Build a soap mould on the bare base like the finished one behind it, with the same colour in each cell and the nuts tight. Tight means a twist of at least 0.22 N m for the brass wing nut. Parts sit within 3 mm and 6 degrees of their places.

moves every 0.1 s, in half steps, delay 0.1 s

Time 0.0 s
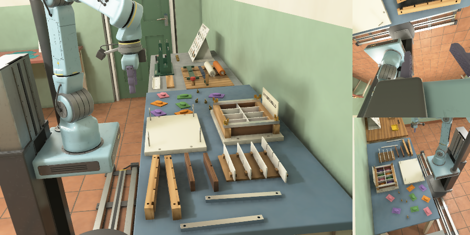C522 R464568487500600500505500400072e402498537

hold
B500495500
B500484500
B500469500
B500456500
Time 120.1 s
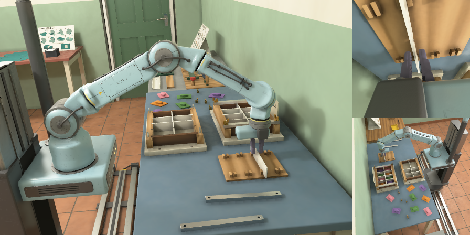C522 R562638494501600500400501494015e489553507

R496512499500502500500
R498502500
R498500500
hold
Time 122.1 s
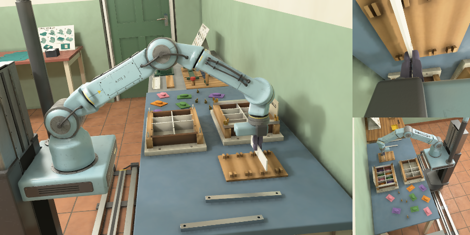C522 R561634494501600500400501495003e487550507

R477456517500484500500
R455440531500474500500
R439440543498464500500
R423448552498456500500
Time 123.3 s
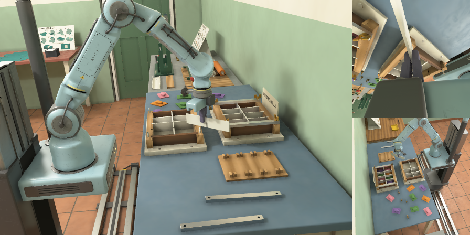C522 R515618526501600500447500415003e455515515

R410500563500446500500
R412500560500448500500
R413500556500450502500
R426500549500458502500
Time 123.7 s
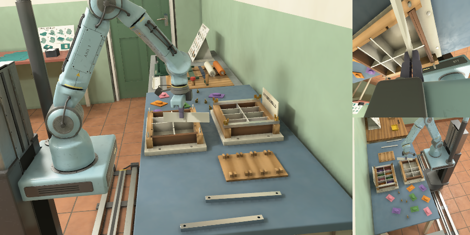C522 R496618540501600500484500401003e444509517

R446504537500468500500
R469520520500480500500
R487534509
R497534505500498500500
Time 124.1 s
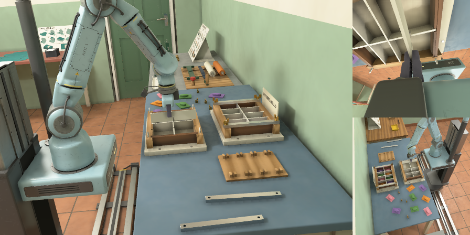C522 R485621546500600500505500400003e439507520

R498524502
R500512500
hold
hold
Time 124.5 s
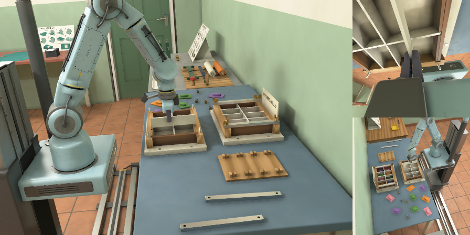C522 R485626547501600500506500400003e443509521

hold
R500506498
R500514498
R500516500
R500512500
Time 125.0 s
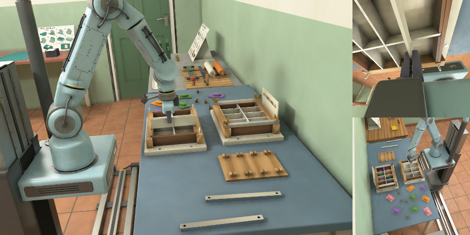C522 R485628547501600500505500400003e445510522

R498506500500498500500
R500504500
hold
hold
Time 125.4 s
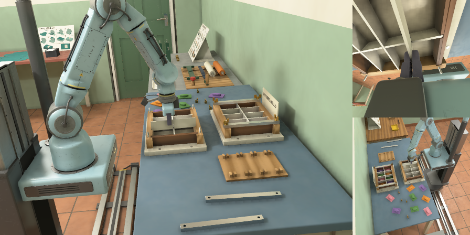C522 R485629547501600500506500400003e445511522

R500508500
R502516502
R502518502
R502514500
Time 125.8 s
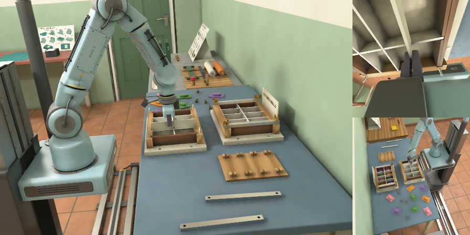C522 R485631547500600500506500400003e447512523

R502510500
R502506500
R502504500
R500506500
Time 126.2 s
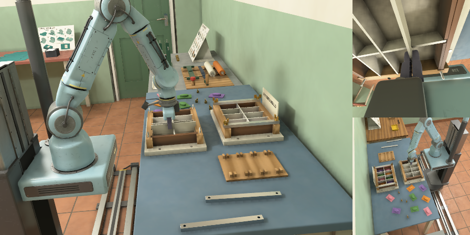C522 R485633547500600500506500400003e449513524

R500514500
R500520500
R500520500
R500514500
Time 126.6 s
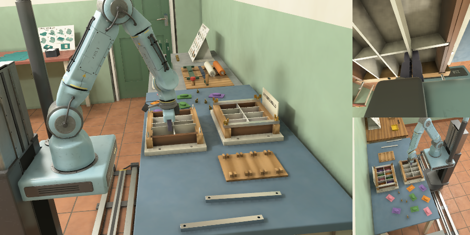C522 R485637547501600500506500400003e451515525

hold
R500502500
hold
hold
R500500500500500500514
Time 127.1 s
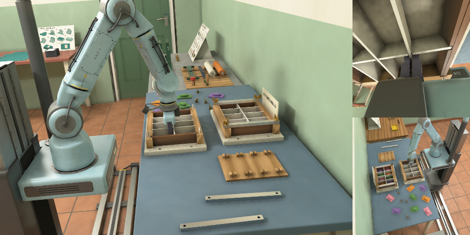C522 R485638547500600500506500400003e452515526

R500500500500500500508
hold
hold
R500498502
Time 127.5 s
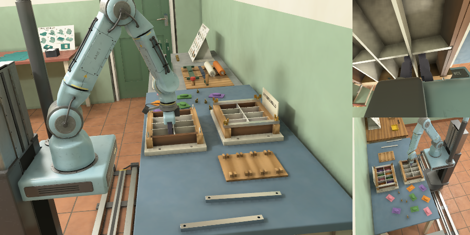C522 R485638547500600500506500400014e452515525

R499494506
R500480508
R501456506
R502454489
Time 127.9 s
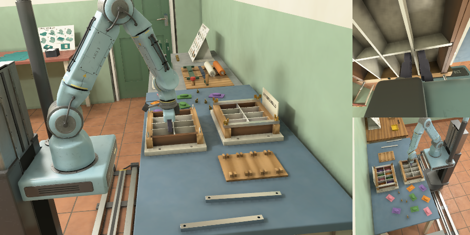C522 R485634548500600500506500400014e450514525

R508474468
R515492442
R520498416
R523498402500500500514
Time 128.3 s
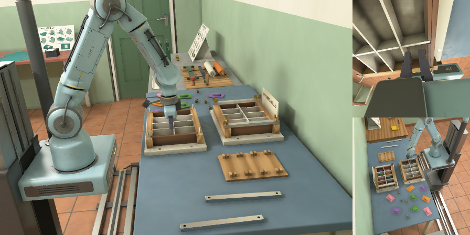C522 R488629536500600500506500400014e446510517

R526500397
R526500397
R526500395500498500500
R526502395
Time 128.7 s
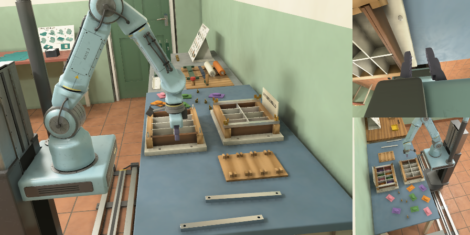C522 R493629516500600501507501400028e448511507

R526502395
R525500397
R526500395e506514440
R526502395e506516440
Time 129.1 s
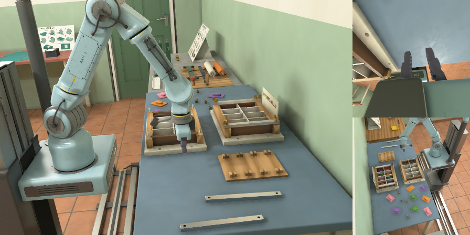C522 R499629493500600501507501400028e449512495

R525502399e508518445
R525500399e508518447
R525498397e508520447
R524498395498498500500e508522445
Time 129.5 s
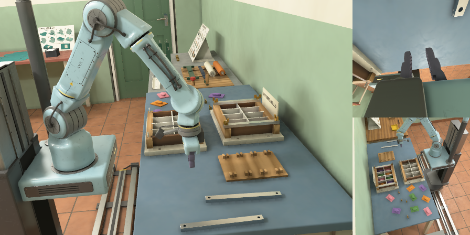C522 R504629470500600501507501400028e451516482

R525498399
R526500395
R524502393
R522502396
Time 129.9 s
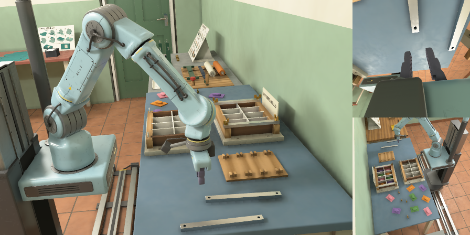C522 R509629447500600500508500400028e453522470

R523502402
R521514418
R515536440
R509548466
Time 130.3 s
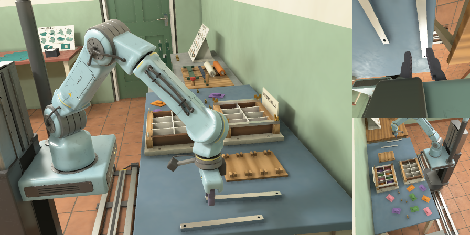C522 R514631427500600500508500400028e456531459

R505552485
R503540495
R502522500
R500510500
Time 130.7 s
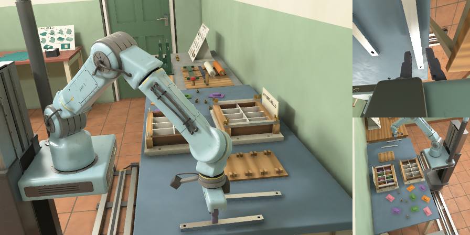C522 R515641423500600500508500400028e459538454

hold
hold
hold
R500508502500498500500
R500516502
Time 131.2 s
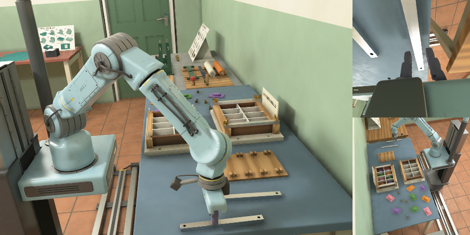C522 R515643424500600500509500400028e460539454

R502522500
R501524496
R501516494
R499508496
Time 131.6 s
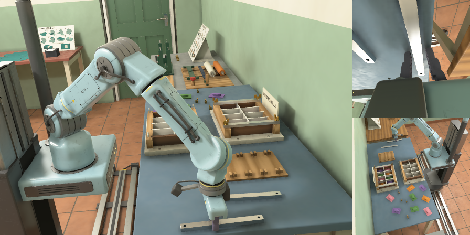C522 R515647423500600500509500400028e461541453

hold
hold
R500500500500500500472
hold
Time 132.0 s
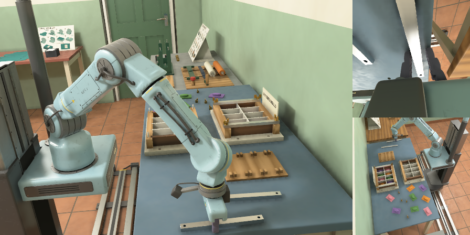C522 R515647423500600500509500400028e462542452

hold
hold
hold
hold
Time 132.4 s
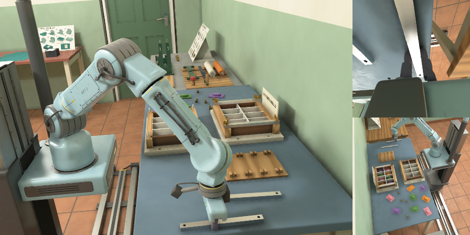C522 R515647423500600500509500400017e462542452

R500498500
R500486500
R500472500
R500468500
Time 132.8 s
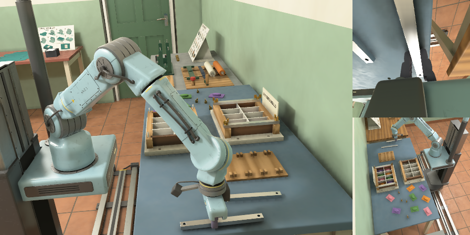C522 R515645423500600500509500400017e461541452

R500474500
R502484500
R500494500
hold
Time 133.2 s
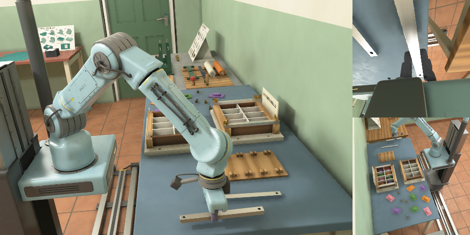C522 R515641423500600500509500400017e460539454

hold
R496480511
R493458526
R487440549
R481434571
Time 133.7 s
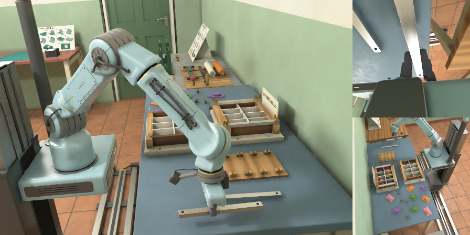C522 R514636425500600500509500400017e458535456

R474438585
R471450591
R473472599
R473490601502502500500
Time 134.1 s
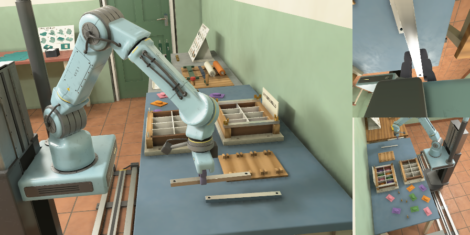C522 R509623443500600500509500400017e451521469

R473498601
R470498604
R471500602500500502500
R471500600
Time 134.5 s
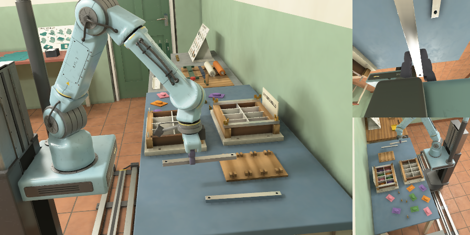C522 R503622466500600500508500400017e446514481

R471500602500502500500
R469498602
R471500600
R473500599
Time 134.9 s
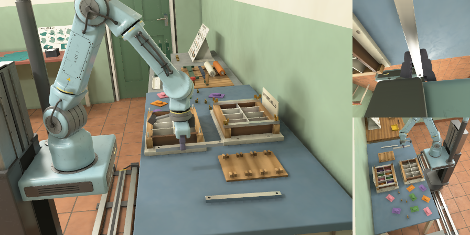C522 R496622488500600500507500400017e443510492

R472498603500500502500
R470498604
R469500602500502500500e489494539
R471500600
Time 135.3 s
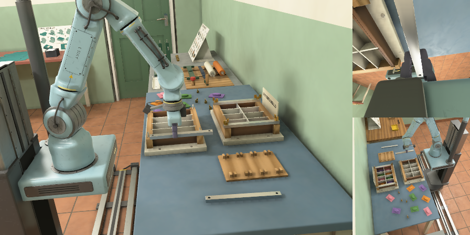C522 R490622511499600500507500400017e441507503

R476500582
R482500563
R489500537
R496500519
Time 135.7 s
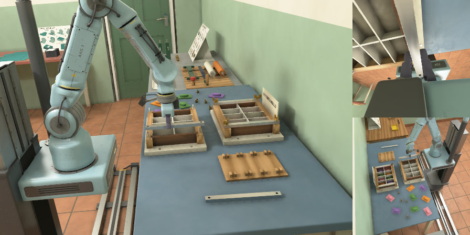C522 R485622529500600500506500400017e439507510

R499502506
R500504500
R500504498
hold
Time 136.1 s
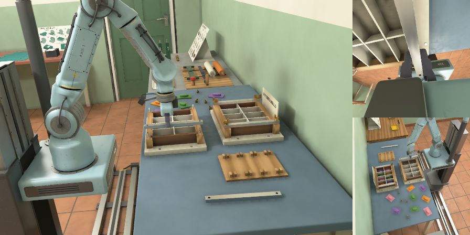C522 R484623532499600500506500400017e440507511

R500500500
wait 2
R498504500
R496510501
R498514500
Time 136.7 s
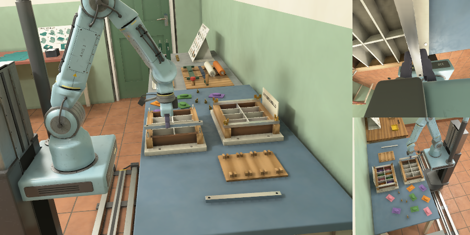C522 R484624532499600500506500400017e440507512

R500514500
R500512500
R500510500
hold
